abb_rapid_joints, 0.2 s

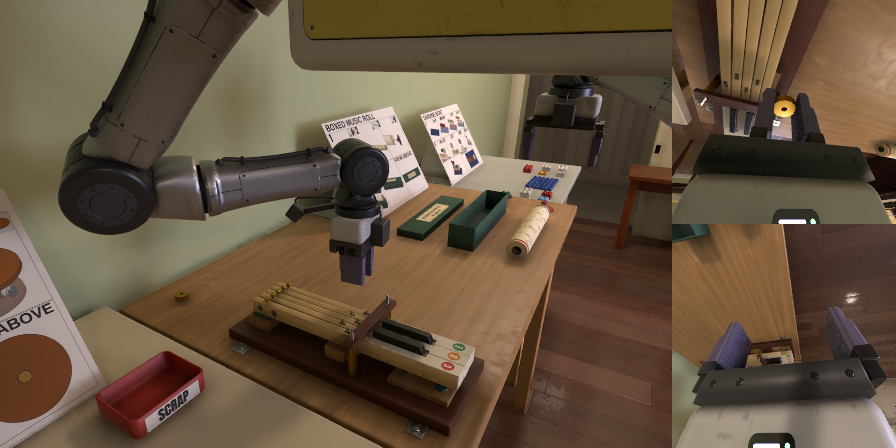R joints 48 3 -54 84 41 -110 57, 517 24 270, 0 0 -100, 0 -100 0, 94. L joints -26 37 -22 133 19 -93 137, 193 252 120, 0 0 -100, 99 15 0, 24. Torso joints 518. Camera -351 -65 455, 78 51 -37, 54 -84 -1
T_ROB_R: MoveAbsJ [47.6,3.1,-53.5,83.8,40.8,-109.6,57.3], vmax, fine, tool0;
T_ROB_R: g_MoveTo 94.0;
T_ROB_L: MoveAbsJ [-25.8,36.7,-22.1,132.9,19.3,-92.8,137.4], vmax, fine, tool0;
T_ROB_L: g_MoveTo 23.6;
Set_torso [517.7];

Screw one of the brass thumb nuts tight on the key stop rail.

T_ROB_R: MoveAbsJ [47.6,3.1,-53.5,83.8,40.8,-109.5,57.2], vmax, fine, tool0;
T_ROB_L: MoveAbsJ [-23.0,31.1,-26.1,132.7,15.2,-97.0,142.1], vmax, fine, tool0;
T_ROB_L: g_MoveTo 19.7;
